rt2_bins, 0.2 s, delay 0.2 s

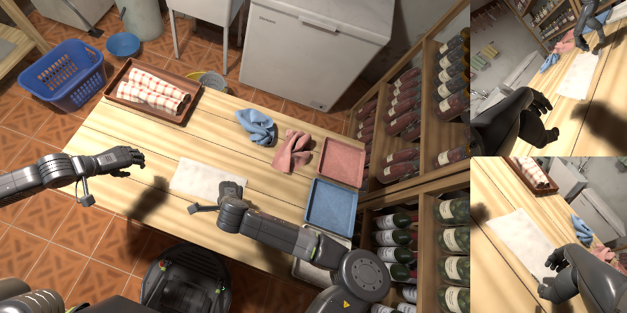R 409 -25 74, -14 -3 -99, 94 31 -14, 38, tips 15 20 124, 21 72 125, 4 74 125, -12 75 122, -27 77 109. L 390 291 112, 15 -9 -98, -81 56 -18, 36, tips 15 -21 124, 21 -72 125, 4 -73 125, -12 -73 121, -27 -75 109. Base. Camera 251 -48 858, 39 5 -92, 34 -93 9

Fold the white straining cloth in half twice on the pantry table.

0 136 141 135 130 118 152 149 128 128 128 128 128 128 128 128 128 128 128 128 128 128 128 128 128 128 128 128 128 158 128 128 128 128 128 128 128 128 128 128 128 128 128 128 128 128 128 128
